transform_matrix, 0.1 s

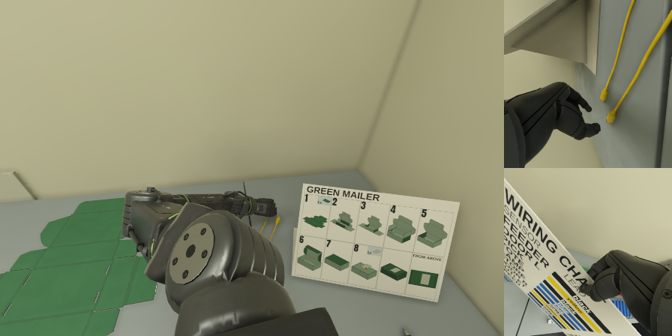R 287 -725 1404, -16 11 -98, 83 -52 -19, 0, tips 12 33 104, 17 43 105, 3 43 104, -10 41 102, -22 41 92. L 262 647 903, 38 64 -67, -87 49 -3, 13, tips 13 -21 105, 13 -58 106, 5 -36 63, -8 -34 56, -18 -33 50. Base. Head 77 37. Camera 70 84 1557, 17 78 -60, 98 -22 0
right matrix: 0.530 0.833 -0.158 0.287 0.848 -0.519 0.108 -0.725 0.008 -0.191 -0.981 1.404; gripper: 0.000; thumb: 0.012 0.033 0.104; index: 0.017 0.043 0.105; middle: 0.003 0.043 0.104; ring: -0.010 0.041 0.102; little: -0.022 0.041 0.092
left matrix: -0.304 -0.872 0.383 0.262 -0.596 0.488 0.638 0.647 -0.743 -0.034 -0.668 0.903; gripper: 0.013; thumb: 0.013 -0.021 0.105; index: 0.013 -0.058 0.106; middle: 0.005 -0.036 0.063; ring: -0.008 -0.034 0.056; little: -0.018 -0.033 0.050
base: 0.000 0.000 0.000
head: 1.350 0.650

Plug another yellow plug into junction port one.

right matrix: 0.530 0.833 -0.159 0.287 0.848 -0.519 0.107 -0.725 0.007 -0.191 -0.982 1.405; thumb: 0.014 0.065 0.086; index: 0.016 0.021 0.091; middle: 0.004 0.037 0.101; ring: -0.009 0.035 0.099; little: -0.022 0.040 0.092
left matrix: -0.303 -0.873 0.382 0.262 -0.597 0.486 0.638 0.647 -0.743 -0.034 -0.669 0.902; gripper: 0.014; index: 0.012 -0.058 0.105
head: 1.348 0.651
